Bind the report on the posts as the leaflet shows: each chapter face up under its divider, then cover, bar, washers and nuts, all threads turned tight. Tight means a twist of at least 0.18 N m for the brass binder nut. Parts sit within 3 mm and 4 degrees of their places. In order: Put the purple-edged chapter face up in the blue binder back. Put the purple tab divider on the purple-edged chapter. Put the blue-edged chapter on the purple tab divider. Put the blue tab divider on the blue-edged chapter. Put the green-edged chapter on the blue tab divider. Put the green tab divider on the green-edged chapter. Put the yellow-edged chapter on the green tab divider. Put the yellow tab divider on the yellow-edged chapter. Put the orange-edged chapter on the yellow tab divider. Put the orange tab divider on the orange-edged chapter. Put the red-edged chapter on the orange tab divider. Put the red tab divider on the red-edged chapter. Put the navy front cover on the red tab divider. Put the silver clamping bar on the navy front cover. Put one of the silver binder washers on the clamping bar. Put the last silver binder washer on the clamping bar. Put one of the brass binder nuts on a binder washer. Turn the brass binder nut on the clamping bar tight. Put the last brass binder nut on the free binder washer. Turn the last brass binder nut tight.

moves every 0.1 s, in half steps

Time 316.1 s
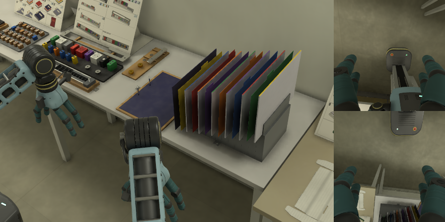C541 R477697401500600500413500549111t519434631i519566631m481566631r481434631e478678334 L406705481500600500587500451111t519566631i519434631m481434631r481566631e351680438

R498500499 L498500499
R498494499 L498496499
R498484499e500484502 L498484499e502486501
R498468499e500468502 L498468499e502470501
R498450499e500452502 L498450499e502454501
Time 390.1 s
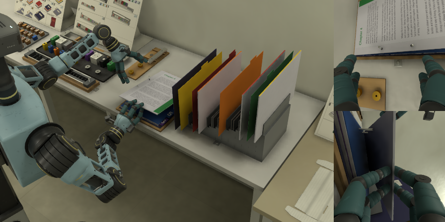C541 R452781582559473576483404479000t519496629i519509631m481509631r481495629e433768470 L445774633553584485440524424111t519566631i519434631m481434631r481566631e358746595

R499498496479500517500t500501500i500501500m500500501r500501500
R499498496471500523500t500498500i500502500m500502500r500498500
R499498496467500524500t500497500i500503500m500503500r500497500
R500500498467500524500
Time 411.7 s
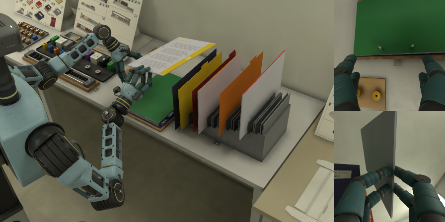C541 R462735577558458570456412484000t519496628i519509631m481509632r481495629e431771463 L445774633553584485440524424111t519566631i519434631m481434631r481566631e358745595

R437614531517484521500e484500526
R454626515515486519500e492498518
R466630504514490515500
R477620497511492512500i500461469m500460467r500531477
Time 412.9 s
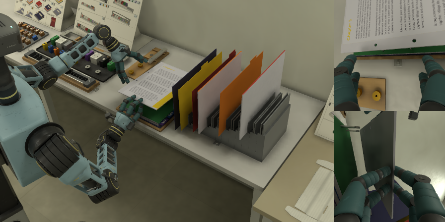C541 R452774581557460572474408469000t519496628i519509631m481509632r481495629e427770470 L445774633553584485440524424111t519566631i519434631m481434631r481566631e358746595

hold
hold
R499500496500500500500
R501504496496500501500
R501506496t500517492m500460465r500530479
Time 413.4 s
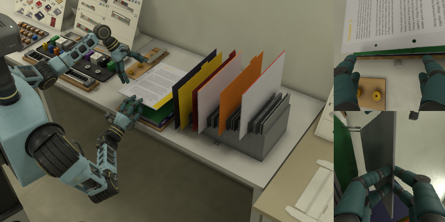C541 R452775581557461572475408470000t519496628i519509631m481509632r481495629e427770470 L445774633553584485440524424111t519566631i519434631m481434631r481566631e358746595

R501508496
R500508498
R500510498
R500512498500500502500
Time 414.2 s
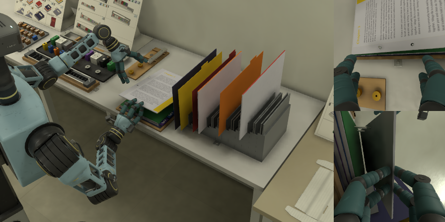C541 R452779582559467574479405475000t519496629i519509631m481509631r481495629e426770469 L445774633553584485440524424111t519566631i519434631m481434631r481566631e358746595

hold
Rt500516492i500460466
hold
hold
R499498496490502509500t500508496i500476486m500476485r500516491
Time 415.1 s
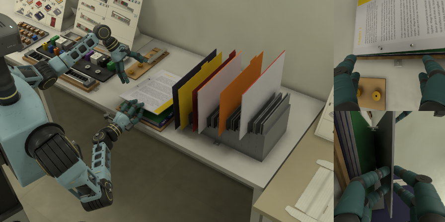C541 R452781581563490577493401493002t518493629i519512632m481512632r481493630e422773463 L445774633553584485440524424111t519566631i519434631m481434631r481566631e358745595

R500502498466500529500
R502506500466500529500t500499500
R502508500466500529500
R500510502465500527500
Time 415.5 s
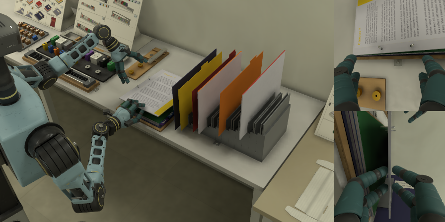C541 R452783581563515576509401512005t518491629i519513631m481512632r481491630e415774463 L445774633553584485440524424111t519566631i519434631m481434631r481566631e358745595

R498512499467500526500
R481510482477500518500
R469508462485498508500t500497501i500498499m500497499r500498501
R479498447487496487500t500500501i500493497m500492497r500503499
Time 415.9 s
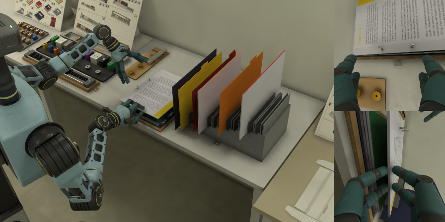C541 R450785580560533573520406526006t518490629i519512631m481512631r481490630e413774463 L445774633553584485440524424111t519566631i519434631m481434631r481566631e358745595

R506486439480494468500t500503499i500489495m500488495r500508497
R535478440474492451500i500491496m500491496r500507497
R553474444468488442500t500498501i500504502m500505502r500496502
R564472448466488436500m500506502
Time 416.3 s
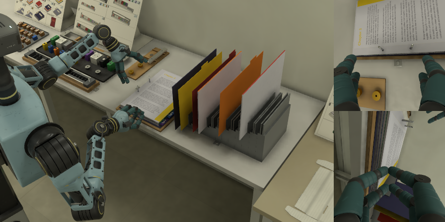C541 R453782570563529572498408539000t518491629i519506628m481506629r481492629e418775454 L445774633553584485440524424111t519566631i519434631m481434631r481566631e358745595

R569470451466488436500r500496502
R569470451466488436500
R571468452466488436500
R571468452466488434500
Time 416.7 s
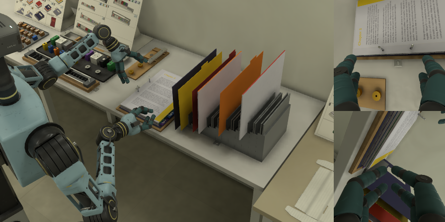C541 R464778562567520572464424554006t518489631i519511631m481511631r481489631e429773446 L445774633553584485440524424111t519566631i519434631m481434631r481566631e358745595

R571468452466488434500e577466451
R571470452466488436500
R569470453466488436500
R571470452466488436500
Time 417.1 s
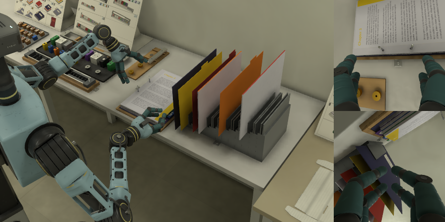C541 R476772555567510574437455563006t518489631i519511631m481511631r481489631e441767438 L445774633553584485440524424111t519566631i519434631m481434631r481566631e358745595

R569470453466488436500
R566470456470490441500
R557474462474490449500
R539482472482494465500
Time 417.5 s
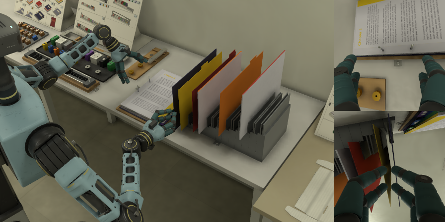C541 R487768548563501577423490563006t518489631i519511631m481511631r481489631e450759429 L445774633553584485440524424111t519566631i519434631m481434631r481566631e358745595

hold
hold
hold
hold
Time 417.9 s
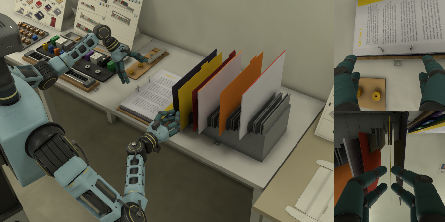C541 R489767546562500578422499562006t518489631i519511631m481511631r481489631e451757427 L445774633553584485440524424111t519566631i519434631m481434631r481566631e358745595

hold
hold
hold
R498500500
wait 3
R506498509
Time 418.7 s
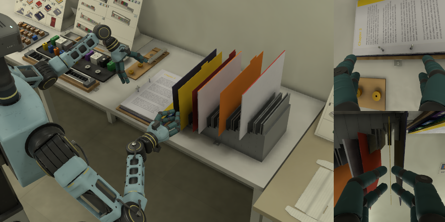C541 R489767547563500578422499562006t518489631i519511631m481511631r481489631e451757428 L445774633553584485440524424111t519566631i519434631m481434631r481566631e358745595

R513498520
R521498528
R521500530
R523498529
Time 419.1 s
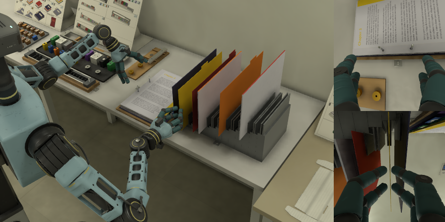C541 R492767551563499578422499563006t518489631i519511631m481511631r481489631e452758432 L445774633553584485440524424111t519566631i519434631m481434631r481566631e358745595

R521498528
R515498519
hold
hold
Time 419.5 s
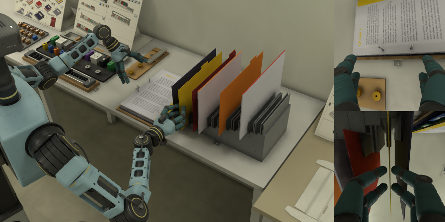C541 R495767554562500578422499562006t518489631i519511631m481511631r481489631e453759435 L445774633553584485440524424111t519566631i519434631m481434631r481566631e358745595

Rt500504500i500495500m500495500r500505500
hold
Rt500505500i500495500m500495500r500505500
Rt500505500i500496500m500496500r500505500
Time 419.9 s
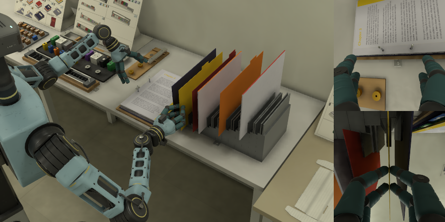C541 R495767554562500578422499562000t518492631i519508631m481508631r481492631e453759436 L445774633553584485440524424111t519566631i519434631m481434631r481566631e358745595

Rt500505498i500491496m500492496r500509496
Rt500514492i500476486m500477486r500523486
Rt500522485i500465473m500465473r500534474
Rt500524483i500464470m500464471r500536471
R500494498t500523485i500464471r500535472
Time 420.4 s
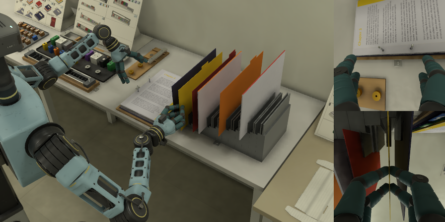C541 R495767554562500578422499562000t518495630i519505630m481506630r481495630e453759436 L445774633553584485440524424111t519566631i519434631m481434631r481566631e358745595

R500476498
R500452498i500465472e524480496
R498424499
R497402497500500498500
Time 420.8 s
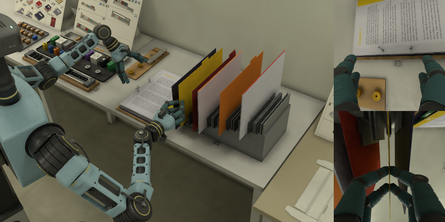C541 R495759554563500578422499563000t518495630i519505630m481506630r481495630e455756435 L445774633553584485440524424111t519566631i519434631m481434631r481566631e358746595

R497382497
R500366498
R500358498
R498354499
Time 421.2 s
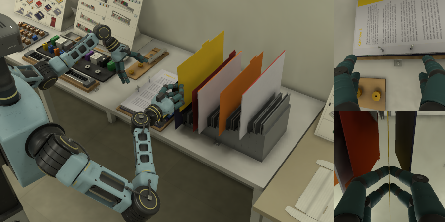C541 R495738554563500578422500563000t518495630i519505630m481506630r481495630e462749435 L445774633553584485440524424111t519566631i519434631m481434631r481566631e358746595

R498352499e545438518
R496354499502500500500e543438525
R481364507505498505500
R463382519513498511500
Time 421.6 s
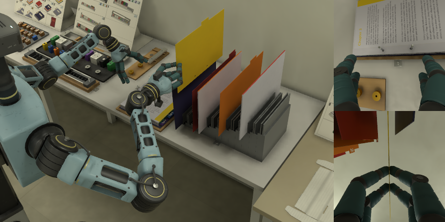C541 R494715555562500578422498562000t518495630i519505630m481506630r481495630e469740439 L446774633553584485440524424111t519566631i519434631m481434631r481566631e358745595

R438426535522498522500
R419470548527498529500
R410508554531496534500
R408530555533496535500
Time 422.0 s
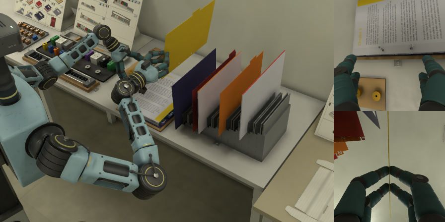C541 R482710563561499579423477559000t518495630i519505630m481506630r481495630e468743452 L445774633553584485440524424111t519566631i519434631m481434631r481566631e358745595

R417544548535496537500
R424554543535498537500e440564551
R434564536533498537500e438562533
R444574532533496535500
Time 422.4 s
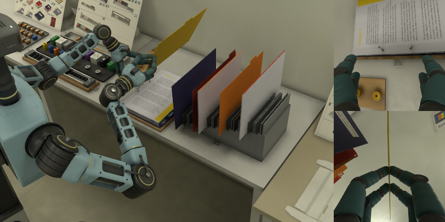C541 R470719570561496579430450551000t518495630i519505630m481506630r481495630e459753461 L445774633553584485440524424111t519566631i519434631m481434631r481566631e358746595

R451582526533496535500
R458590522533496535500
R461594519533496537500
R463596517533496537500
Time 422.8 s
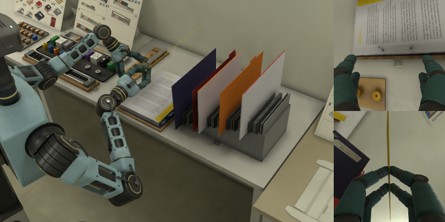C541 R463733575560494579442428539000t518495630i519505630m481506630r481495630e447763461 L445774633553584485440524424111t519566631i519434631m481434631r481566631e358746595

R463596517533496537500e432540491
R465598516533496537500e435534495
R465598516533496537500e437528496
R465598516533496537500e438524500
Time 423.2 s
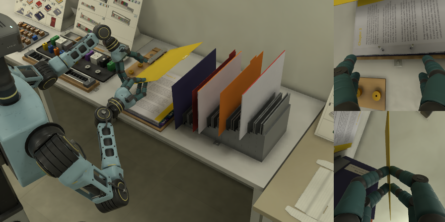C541 R458749578561492579458412522000t518495630i519505630m481506630r481495630e436769460 L445774633553584485440524424111t519566631i519434631m481434631r481566631e358746595

R465596516533496537500e446518505
R467596516533496535500e453514509
R470592513531496536500e464510513
R478588509531496534500e475506514
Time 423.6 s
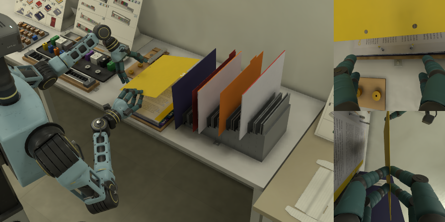C541 R453765581561489578477403505000t518495630i519505630m481506630r481495630e427772461 L445774633553584485440524424111t519566631i519434631m481434631r481566631e358746595

R486580503528496532500e485502514
R492568500525498529500e493498512
R498546499517498521500t500522486i500465471e496498509
Re499498506
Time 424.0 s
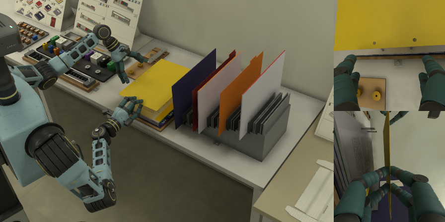C541 R451776581562488578492401492000t518495630i519505630m481506630r481495630e425772463 L445774633553584485440524424111t519566631i519434631m481434631r481566631e358745595

hold
hold
hold
hold
hold
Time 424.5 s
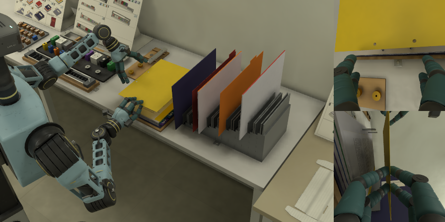C541 R451776582562489578493401491000t518495630i519505630m481506630r481495630e425772463 L445774633553584485440524424111t519566631i519434631m481434631r481566631e358745595

hold
R501498496
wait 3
R500504498497502507500
R498510500492502510500
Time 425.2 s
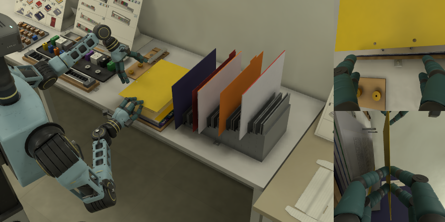C541 R452776581562489578493401492000t518495630i519505630m481506630r481495630e425772463 L445774633553584485440524424111t519566631i519434631m481434631r481566631e358745595

R498512500492502510500
R498512499
R500510498
R500512498
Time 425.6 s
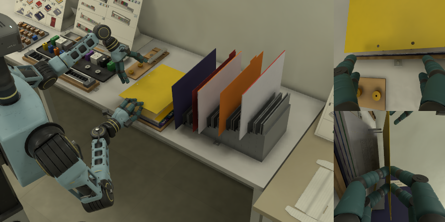C541 R451779582563495578498400495000t518495630i519505630m481506630r481495630e423773463 L445774633553584485440524424111t519566631i519434631m481434631r481566631e358745595

R501514498
R501516496
R499516496497500503500
R500514498493500506500
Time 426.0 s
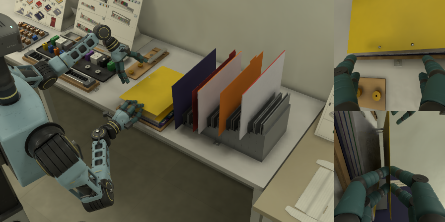C541 R451781582563495578498400496000t518495629i519505630m481506630r481495630e423773463 L445774633553584485440524424111t519566631i519434631m481434631r481566631e358745595

R500510498
Rt500521487m500464471r500535471
hold
hold
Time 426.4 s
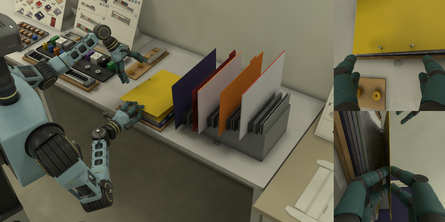C541 R451783582563499578500400499000t518495630i519505630m481506630r481495630e423773463 L445774633553584485440524424111t519566631i519434631m481434631r481566631e358745595

hold
R500496498490500509500t500511494i500480488m500479488r500520488
R501494498479500517500t500501500i500501500m500499500r500500501
R501494498471500523500t500498500i500502500m500502500r500498500
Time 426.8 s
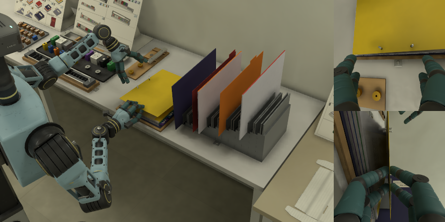C541 R452783582563508577506400505000t518493630i519507631m481507631r481494631e422773463 L445774633553584485440524424111t519566631i519434631m481434631r481566631e358745595

R502498500469500526500t500496500i500504500m500504500r500496500
R500500500469498526500m500503499
R497504497469498526500
R481504482477498518500t500499500
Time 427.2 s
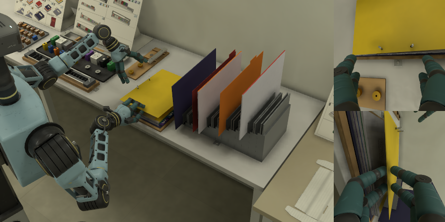C541 R452784582560530574520405522003t518490630i519510631m481510630r481490631e420773464 L445774633553584485440524424111t519566631i519434631m481434631r481566631e358745595

R470504462485498508500i500501500
R487496444487496489500e510508455
R517482432482494469500e534504443
R554472426474492453500i500502500m500501500r500498500e562496438
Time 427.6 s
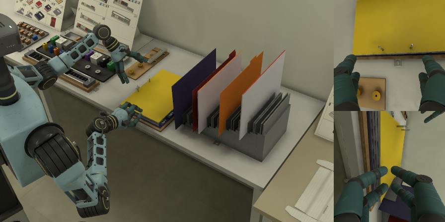C541 R450783573560533573513406532004t518490630i519510631m481511630r481490631e421774458 L445774633553584485440524424111t519566631i519434631m481434631r481566631e358746595

R579464424470490441500t500499500m500502500
R593460425466488436500t500498501i500502500m500502501r500497500
R598456426466488432500
R600456427466488432500t500498501
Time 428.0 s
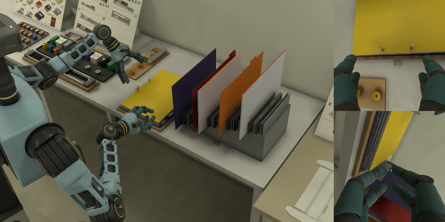C541 R465776561565524572478415548008t518488631i519512631m481513631r481488631e433772447 L445774633553584485440524424111t519566631i519434631m481434631r481566631e358746595

R600456429466488432500
R600456429466488432500e583442427
R600456429466488432500e582434427
R600458429466488432500
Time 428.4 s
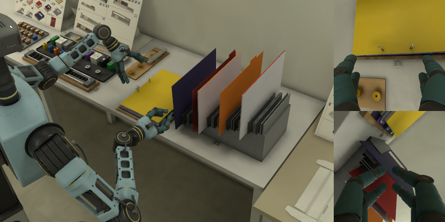C541 R481769550567514573446441560009t518487631i519512631m481513631r481487631e447763435 L445774633553584485440524424111t519566631i519434631m481434631r481566631e358745595

R600458429464488434500
R600456429464488434500
R598456430466488434500
R590460436469490439500
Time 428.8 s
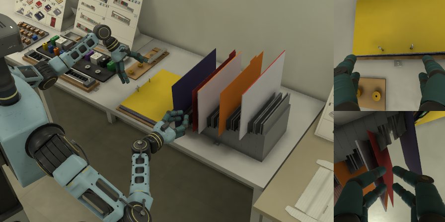C541 R498762539565504576426478564009t518487631i519512631m481513631r481487631e456750422 L445774633553584485440524424111t519566631i519434631m481434631r481566631e358746595

R579466444474492449500
R553478463482494465500
hold
hold
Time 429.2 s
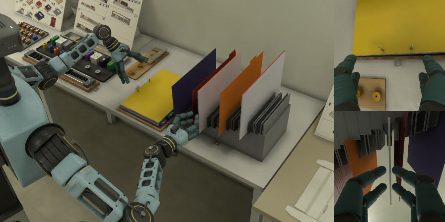C541 R506759533562500578422499562009t518487631i519512631m481513631r481487631e458743416 L446774633553584485440524424111t519566631i519434631m481434631r481566631e358746595

hold
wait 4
R496498499
hold
hold
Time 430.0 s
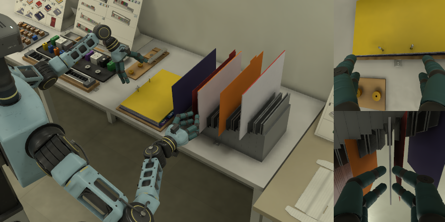C541 R506759533562500578422499562009t518487631i519512631m481513631r481487631e458743416 L445774633553584485440524424111t519566631i519434631m481434631r481566631e358746595

hold
R507500511
R513500520
R521500528
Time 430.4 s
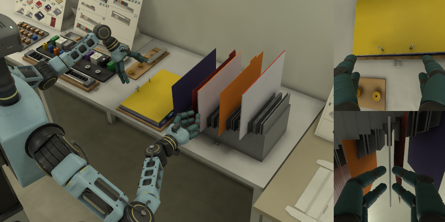C541 R507759535562500578422499562009t518487631i519512631m481513631r481487631e459744417 L445774633553584485440524424111t519566631i519434631m481434631r481566631e358746595

R521498530
R521498530
R519498528
R515496519
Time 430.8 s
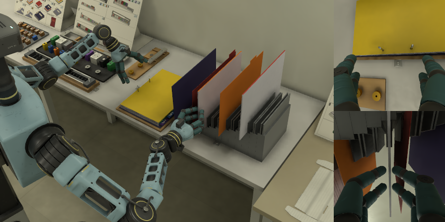C541 R511759540562500578422499562009t518487631i519512631m481513631r481487631e460746422 L446774633553584485440524424111t519566631i519434631m481434631r481566631e358746595

hold
hold
Rt500505500i500496500m500495500r500504500
hold
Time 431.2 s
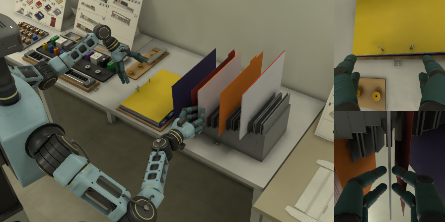C541 R512759541562500578422499562005t518489631i519511631m481511631r481488631e460746424 L445774633553584485440524424111t519566631i519434631m481434631r481566631e358746595

R498500499t500505500m500495500r500504500
Rt500505500i500496500m500494500r500504500
Rt500499500i500496501m500499500r500504501
Rt500502499i500499500m500497499r500501500
Rt500512494i500484492m500482490r500516492
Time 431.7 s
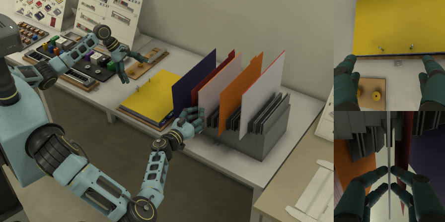C541 R512759540562500578422499562001t518491632i519509632m481509632r481491632e460746424 L445774633553584485440524424111t519566631i519434631m481434631r481566631e358746595

Rt500522487i500471480m500469479r500529480
R498494499t500527483i500463471m500461470r500537471
R498476499m500463471e512482499
R498450499t500525484i500465472r500535473
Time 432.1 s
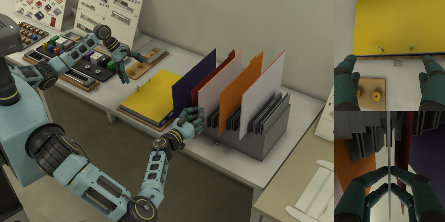C541 R512758541562500578422499562000t518493630i519507630m481507631r481493630e461746424 L446774633553584485440524424111t519566631i519434631m481434631r481566631e358746595

R500418498501500498500
R500394498505500495500
R498374499509500494500
R498360499510500491500
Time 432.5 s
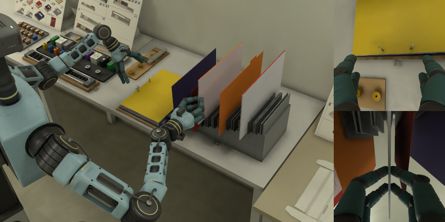C541 R512744541562498578422499562000t518494630i519507630m481507631r481493630e464739422 L446774633553584485440524424111t519566631i519434631m481434631r481566631e358746595

R498352499510500491500
R500350498510500491500
R498348499510500491500
R494352499513500493500
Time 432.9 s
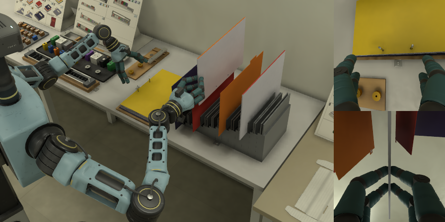C541 R512720540562492578422499563000t518494630i519507630m481507631r481493630e468730422 L446774633553584485440524424111t519566631i519434631m481434631r481566631e358746595

R475374514518496498500e520470526
R450404532524494507500
R422456553531490517500
R401500568535488525500
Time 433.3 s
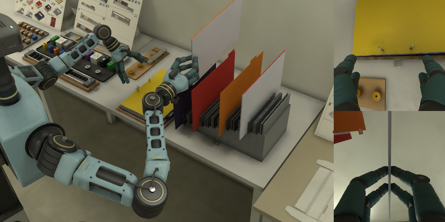C541 R506703545561486578421490560000t518494630i519507630m481507631r481493630e471728427 L446774633553584485440524424111t519566631i519434631m481434631r481566631e358746595

R390532575538486530500
R387544578538486532500
R386546576538486532500e459596596
R384548576538486532500
